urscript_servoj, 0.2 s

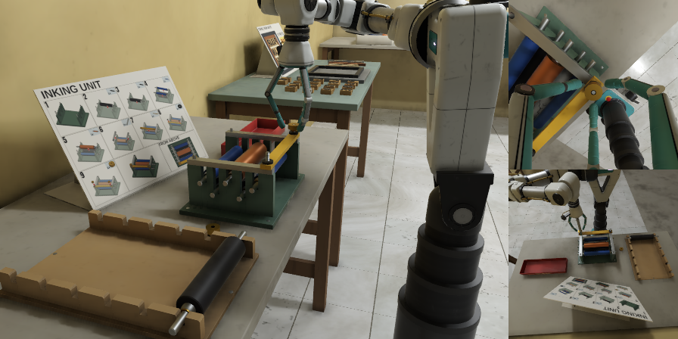R joints 101 66 -85 129 -82 96 55, 361 -214 158, 0 0 -100, -99 -14 0, 43, tips 0 -28 199, 24 14 200, -24 14 199. Torso joints 279. Camera 179 836 457, 24 -90 -37, -97 -26 0
servoj([1.7653, 1.1521, -1.4851, 2.2565, -1.4321, 1.6842, 0.9686])
rq_move(193)
set_thumb([0.000, -0.028, 0.199])
set_index([0.024, 0.014, 0.200])
set_middle([-0.024, 0.014, 0.199])
set_torso([0.279])

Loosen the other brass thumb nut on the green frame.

servoj([1.7826, 1.1566, -1.5081, 2.2559, -1.4295, 1.6748, 1.5388])
rq_move(192)
set_index([0.023, 0.014, 0.200])
